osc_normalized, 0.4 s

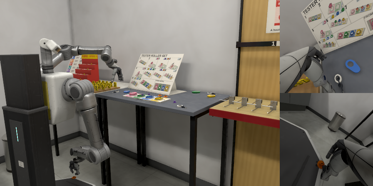R 256 90 287, -10 2 -99, 17 99 0, 14, tips 16 29 122, 18 72 124, 7 47 80, -11 43 71. L 674 -40 948, 0 0 -100, -100 0 0, 104, tips 9 10 133, 25 -112 135, 7 -113 135, -11 -113 131. Base. Camera -803 -1137 1196, 84 50 -19, 51 -86 -3

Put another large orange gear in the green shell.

[-0.006, 0.000, -0.016, 0.000, 0.000, 0.000, 0.73, 0.000, 0.000, 0.000, 0.000, 0.000, 0.000, 0.000, 0.000, 0.000, 0.000, 0.000, 0.000, 0.000, 0.000, 0.000, 0.000, 0.000, 0.000, -1.00, 0.000, 0.000, 0.000, 0.000, 0.000, 0.000, 0.000, 0.000, 0.000, 0.000, 0.000, 0.000, 0.000, 0.000, 0.000]
